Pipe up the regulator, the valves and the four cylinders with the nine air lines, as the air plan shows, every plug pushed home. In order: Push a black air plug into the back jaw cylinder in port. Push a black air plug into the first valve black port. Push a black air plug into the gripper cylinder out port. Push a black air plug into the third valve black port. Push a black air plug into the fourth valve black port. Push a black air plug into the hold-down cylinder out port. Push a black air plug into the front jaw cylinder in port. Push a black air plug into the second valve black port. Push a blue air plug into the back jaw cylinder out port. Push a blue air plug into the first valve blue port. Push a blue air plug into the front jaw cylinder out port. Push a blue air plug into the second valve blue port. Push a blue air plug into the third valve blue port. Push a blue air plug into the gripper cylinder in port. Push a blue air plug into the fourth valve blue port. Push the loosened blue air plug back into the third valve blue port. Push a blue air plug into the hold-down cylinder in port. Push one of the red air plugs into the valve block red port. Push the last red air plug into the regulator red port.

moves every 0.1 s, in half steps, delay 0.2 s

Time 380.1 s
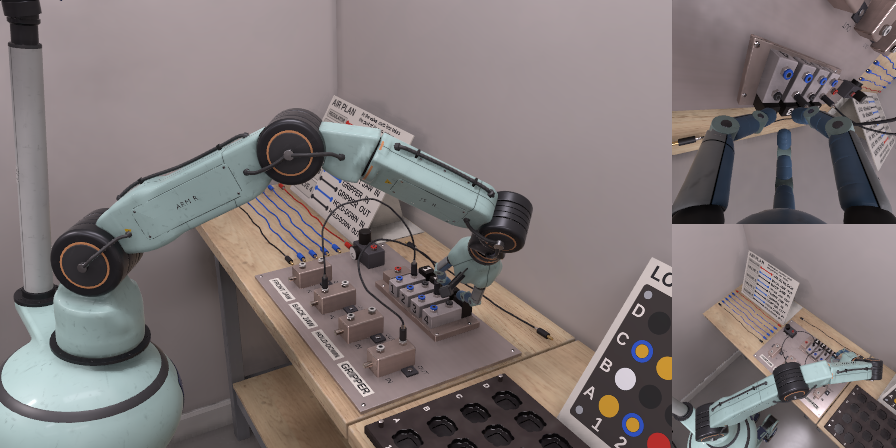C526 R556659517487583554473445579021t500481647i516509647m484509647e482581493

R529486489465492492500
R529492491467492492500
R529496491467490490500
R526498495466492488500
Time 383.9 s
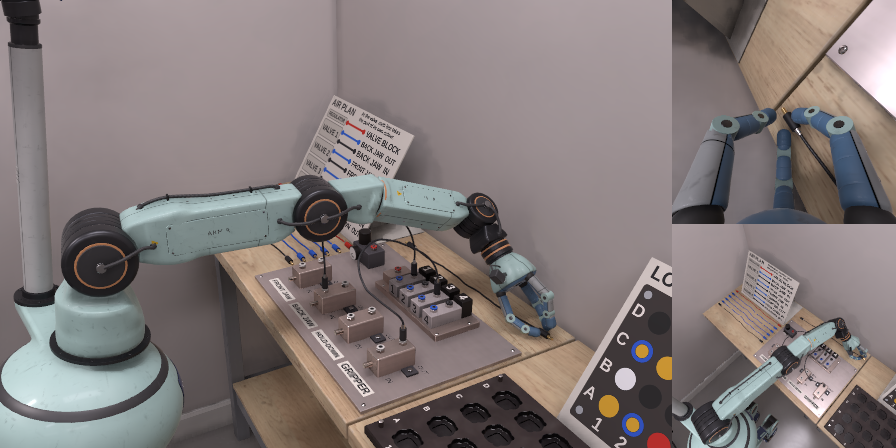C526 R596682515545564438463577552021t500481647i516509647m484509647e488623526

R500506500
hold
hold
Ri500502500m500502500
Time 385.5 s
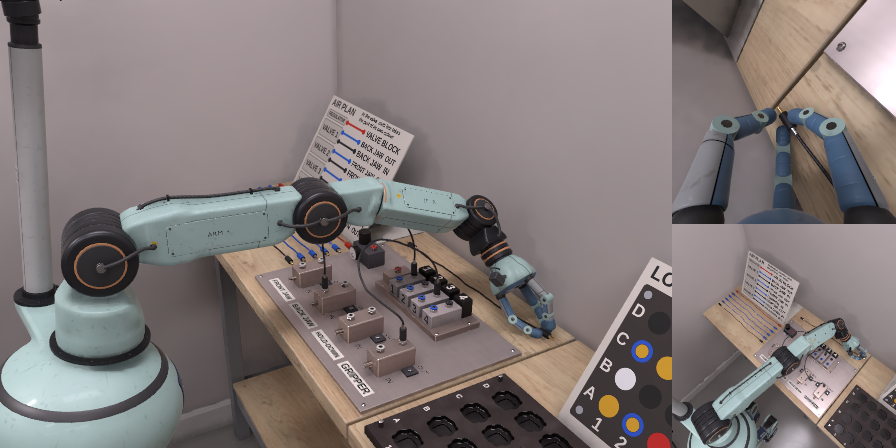C526 R596683515545564438463577552015t500481647i513506649m487507648e488623526

hold
R500500500
R500496500
R500492500
R498488500i498501500m503500499
R498482498i497499499m503498499
R496480498i495498499m504497499
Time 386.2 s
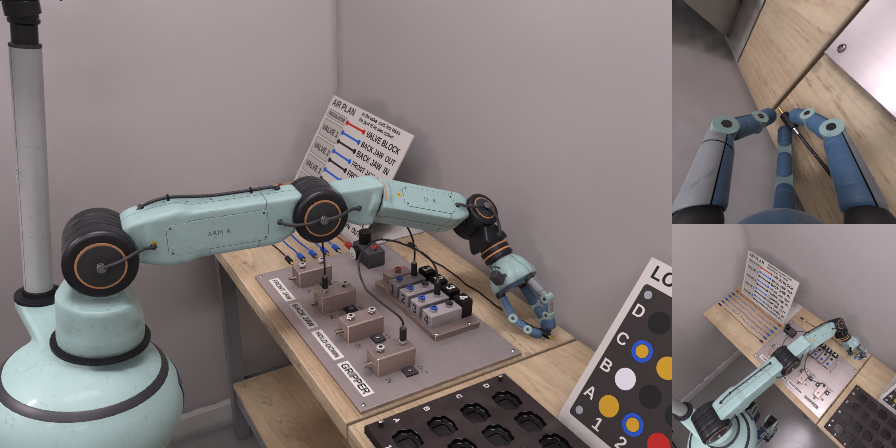C526 R596682515545564438463577552017t500481647i514509650m488509649e488621526

R494482497i494497499m505498499
R494482497
R496488496
hold
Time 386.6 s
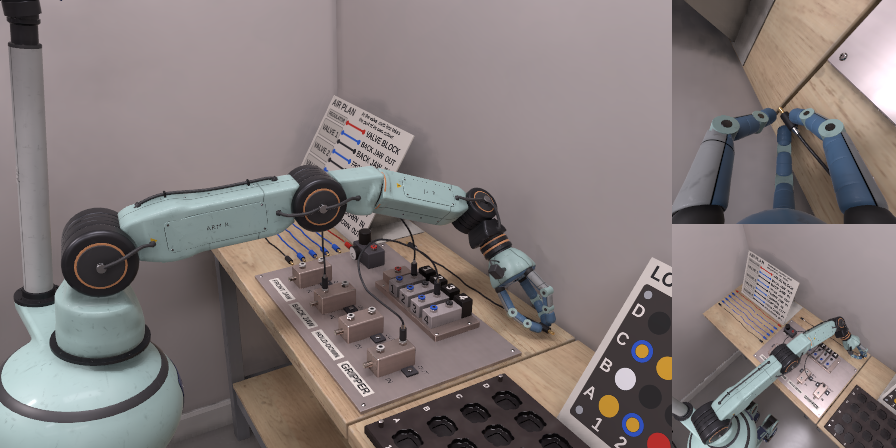C526 R595677514545564438463577552015t500481647i512507650m488508649e487614526

hold
hold
R494490497504502502500
R487478493507504505500
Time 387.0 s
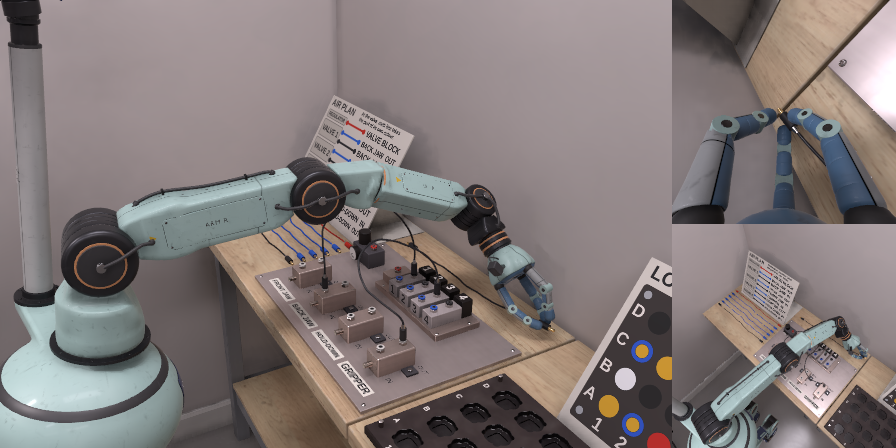C526 R595677514545564438463577552015t500481647i512507650m488508650e487614526

R481464490509504507500
R477460491513504509500
R473458491513504509500
R473460489513506511500
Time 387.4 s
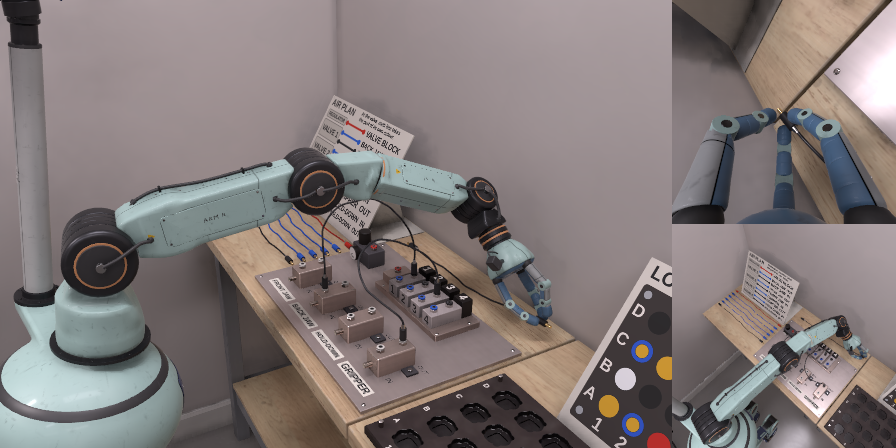C526 R591670512540570441461571558015t500481647i512507650m488508650e486603524

R472462487515506510500
R470464487517506512500
R469464489520508514500
R469470491524508515500
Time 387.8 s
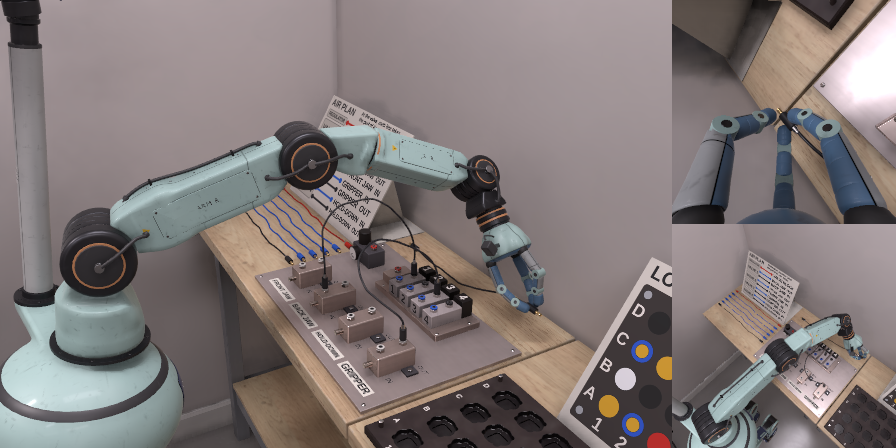C526 R585663510534578447459563566015t500481647i512507650m488508650e483591521

R469478493526506515500
R471484495528506515500
R473488497530508515500
R473490497528508515500
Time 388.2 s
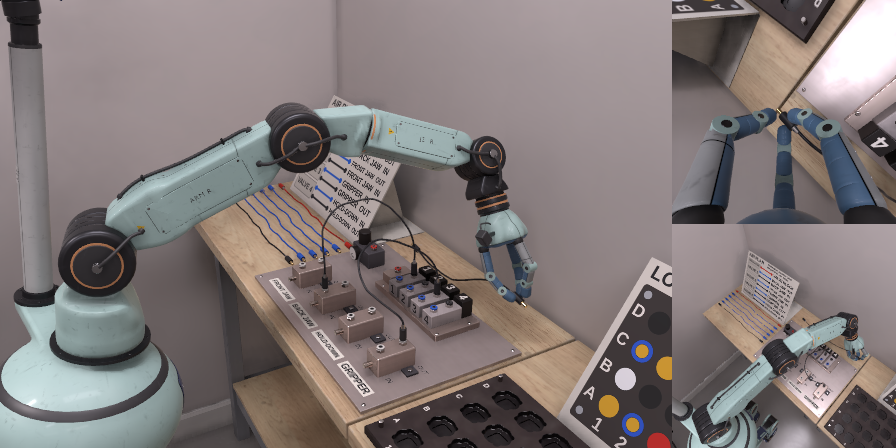C526 R578658509522589460457546578015t500481647i512507650m488508650e481583515

R472488499528506513500
R472488501530506513500
R472492501530508515500
R474494501530508515500
